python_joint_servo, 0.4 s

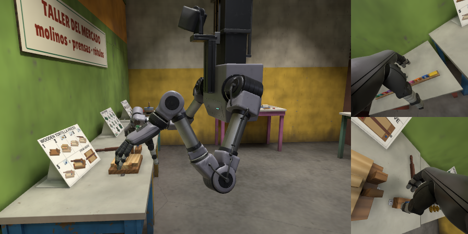R joints 12 40 90 8 -85 27, 461 -607 143, -28 -22 -94, 80 -59 -10, 42, tips 15 18 125, 23 75 126, 5 75 125, -11 40 66, -27 38 59. L joints 21 16 135 17 -115 13, 464 308 302, 4 -1 -100, -100 0 -4, 96, tips 15 12 123, 26 -106 124, 5 -106 125, -16 -106 122, -40 -102 103. Torso joints 518. Base. Camera 490 1005 566, -21 -96 -17, -98 22 -1
right.servo_j([0.203, 0.695, 1.578, 0.134, -1.486, 0.475])
right.gripper.move(0.042)
right.move_thumb(0.015, 0.018, 0.125)
right.move_index(0.023, 0.075, 0.126)
right.move_middle(0.005, 0.075, 0.125)
right.move_ring(-0.011, 0.040, 0.066)
right.move_little(-0.027, 0.038, 0.059)
left.servo_j([0.363, 0.281, 2.360, 0.305, -2.011, 0.227])
left.gripper.move(0.096)
left.move_thumb(0.015, 0.012, 0.123)
left.move_index(0.026, -0.106, 0.124)
left.move_middle(0.005, -0.106, 0.125)
left.move_ring(-0.016, -0.106, 0.122)
left.move_little(-0.040, -0.102, 0.103)
torso.move(0.518)
base.move(0.000, 0.000, 0.000)

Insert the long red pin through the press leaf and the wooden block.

right.servo_j([0.362, 0.688, 1.245, -0.104, -1.489, 0.480])
right.move_ring(-0.011, 0.041, 0.065)
right.move_little(-0.027, 0.038, 0.060)
left.servo_j([0.364, 0.281, 2.360, 0.304, -2.011, 0.226])
left.move_index(0.026, -0.105, 0.124)
